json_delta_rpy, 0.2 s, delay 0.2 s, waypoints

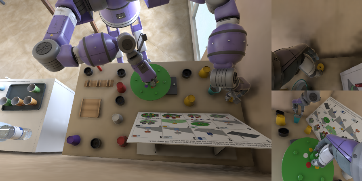R 479 66 82, -2 5 -100, 92 40 1, 26, tips 15 23 125, 23 65 126, 6 63 125, -10 43 56. L 639 414 38, 19 3 -98, 19 -98 0, 38, tips 15 -20 125, 23 -73 126, 6 -73 126, -10 -40 66. Camera 782 16 721, -39 -4 -92, 20 97 -13

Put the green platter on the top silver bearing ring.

{"right": {"position": {"x": -0.3, "y": -0.3, "z": 16.8}, "rotation": {"roll": 0.0, "pitch": 0.0, "yaw": -0.5}, "grip": 0.45, "thumb": {"thumb_x": 0.5, "thumb_y": -6.2, "thumb_z": 0.0}, "index": {"index_x": -0.1, "index_y": 10.4, "index_z": 0.0}, "middle": {"middle_x": 0.0, "middle_y": 11.3, "middle_z": 0.0}, "ring": {"ring_x": 0.0, "ring_y": -1.7, "ring_z": 5.7}}, "left": {"position": {"x": 3.2, "y": 1.0, "z": -20.6}, "rotation": {"roll": 0.0, "pitch": -0.1, "yaw": 0.0}, "grip": 0.40, "thumb": {"thumb_x": 0.0, "thumb_y": 0.8, "thumb_z": 0.0}, "index": {"index_x": 0.0, "index_y": -0.9, "index_z": 0.0}, "middle": {"middle_x": 0.0, "middle_y": -0.6, "middle_z": -0.4}, "ring": {"ring_x": 0.0, "ring_y": 0.5, "ring_z": -1.5}}}
